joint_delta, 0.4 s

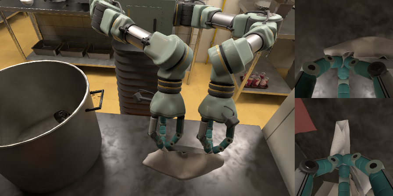R joints 106 -16 -110 39 -108 84 85, 682 116 255, 46 0 -89, -54 80 -28, 0, tips 0 -9 146, 6 2 146, -6 4 146. L joints 105 36 -99 80 -123 86 -37, 682 243 255, 46 1 -89, 47 -85 24, 0, tips 0 8 147, 8 -5 147, -5 -4 146. Torso joints 445. Camera 960 82 693, -72 -4 -70, -9 100 3

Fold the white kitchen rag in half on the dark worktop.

R519503514505574641413541t500530479i465482466m535480466 L541498466501591637415542t500470478i464521466m534520466
